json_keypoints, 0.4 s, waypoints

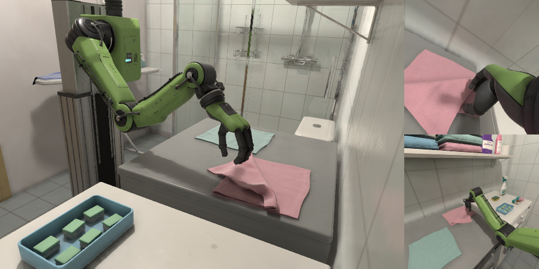R 674 -258 933, 7 -3 -100, 96 -27 7, 40, tips 15 20 124, 21 75 125, 4 75 125, -12 75 122. Camera 869 -866 1220, -40 85 -35, 89 45 5
{"arm": {"points": [665.6, -255.3, 1052.4, 644.9, -250.3, 930.6, 702.6, -266.4, 934.9], "thumb": [14.5, 19.5, 124.4], "index": [21.0, 74.5, 125.4], "middle": [4.3, 74.8, 125.2], "ring": [-12.5, 74.8, 121.8]}}

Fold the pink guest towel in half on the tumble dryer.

{"arm": {"points": [605.1, -227.5, 1032.0, 583.3, -222.0, 910.3, 641.8, -236.3, 914.2], "thumb": [14.7, 19.3, 124.4], "index": [21.0, 74.7, 125.3]}}
